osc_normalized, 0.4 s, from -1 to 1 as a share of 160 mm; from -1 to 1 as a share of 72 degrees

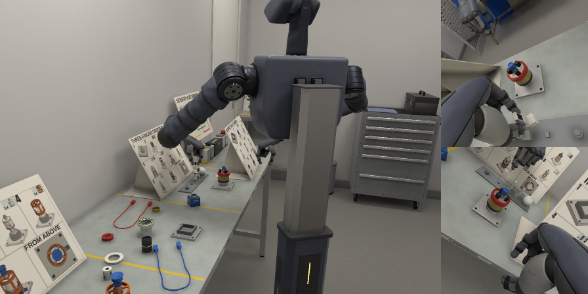R 431 -66 125, 1 0 -100, 53 85 0, 16, tips 15 25 124, 15 69 126, 7 43 74, -10 40 66, -21 39 60. L 504 263 118, 0 0 -100, 15 99 0, 2, tips 15 -34 124, 16 -58 125, 6 -45 63, -10 -43 56, -22 -42 51. Base. Camera -1066 547 632, 93 -24 -26, -24 -97 2

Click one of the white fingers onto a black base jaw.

[0.000, 0.000, 0.000, 0.000, 0.000, 0.000, 0.66, 0.000, 0.000, 0.000, 0.000, 0.000, 0.000, 0.000, 0.000, 0.000, 0.000, 0.000, 0.000, 0.000, 0.000, 0.000, -0.052, -0.154, 0.112, 0.000, 0.003, 0.392, 1.00, 0.000, 0.000, 0.000, 0.000, 0.000, 0.000, 0.000, 0.000, 0.000, 0.000, 0.000, 0.000, 0.000, 0.000, 0.000, 0.000, 0.000, 0.000]
